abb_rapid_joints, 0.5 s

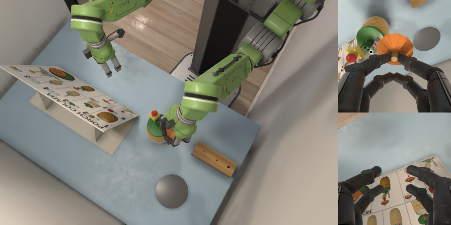R joints 1 -29 80 60 123 145 46, 453 -204 200, 0 0 -100, 26 97 0, 40, tips 18 -28 147, 18 28 147, -18 28 147, -18 -28 147. L joints -5 -22 77 65 54 -132 -60, 522 133 253, 25 -11 -96, 43 90 0, 7, tips 18 11 146, 18 -12 146, -18 -8 145, -18 4 144. Torso joints 833. Base. Camera 670 223 1040, -24 -17 -96, -62 79 2
T_ROB_R: MoveAbsJ [1.2,-28.6,80.1,59.7,122.8,144.7,46.3], vmax, fine, tool0;
T_ROB_R: g_MoveTo 40.3;
T_ROB_R: Set_thumb [18.4,-28.5,146.8];
T_ROB_R: Set_index [18.4,27.8,146.7];
T_ROB_R: Set_middle [-18.4,27.8,146.7];
T_ROB_R: Set_ring [-18.4,-27.8,146.7];
T_ROB_L: MoveAbsJ [-5.5,-21.6,76.7,64.5,53.6,-132.0,-59.5], vmax, fine, tool0;
T_ROB_L: g_MoveTo 6.9;
T_ROB_L: Set_thumb [18.1,10.8,146.3];
T_ROB_L: Set_index [18.4,-12.1,146.3];
T_ROB_L: Set_middle [-18.4,-7.8,144.7];
T_ROB_L: Set_ring [-18.4,4.4,144.4];
Set_torso [832.8];
Set_base [0.0,0.0,0.0];

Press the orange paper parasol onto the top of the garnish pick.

T_ROB_R: MoveAbsJ [1.2,-28.8,80.2,59.9,122.7,144.7,46.3], vmax, fine, tool0;
T_ROB_R: g_MoveTo 40.6;
T_ROB_R: Set_thumb [18.4,-28.6,146.0];
T_ROB_R: Set_index [18.4,28.1,147.0];
T_ROB_R: Set_middle [-18.4,28.1,147.0];
T_ROB_R: Set_ring [-18.4,-28.1,147.0];
T_ROB_L: MoveAbsJ [-11.3,-13.4,81.3,55.1,56.6,-137.2,-53.3], vmax, fine, tool0;
T_ROB_L: g_MoveTo 0.0;
T_ROB_L: Set_thumb [18.1,3.3,143.2];
T_ROB_L: Set_index [18.4,-0.5,141.6];
T_ROB_L: Set_middle [-18.4,-2.6,142.2];
T_ROB_L: Set_ring [-18.4,-1.9,141.2];
Set_base [-0.1,0.1,0.0];
